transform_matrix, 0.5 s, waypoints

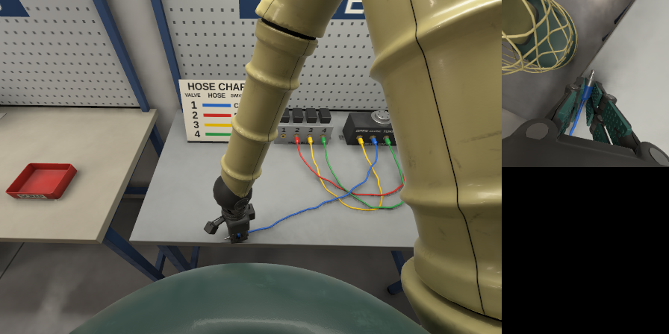R 407 47 869, 0 0 -100, 95 31 0, 15. Base. Camera 127 1 1524, 63 1 -77, 2 -100 0
matrix: -0.315 0.949 -0.001 0.407 0.949 0.315 -0.003 0.047 -0.002 -0.002 -1.000 0.869; gripper: 0.015
base: 0.000 0.000 0.000

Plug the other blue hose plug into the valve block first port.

matrix: -0.209 0.978 0.000 0.430 0.978 0.209 -0.004 0.029 -0.004 0.000 -1.000 0.909; gripper: 0.007
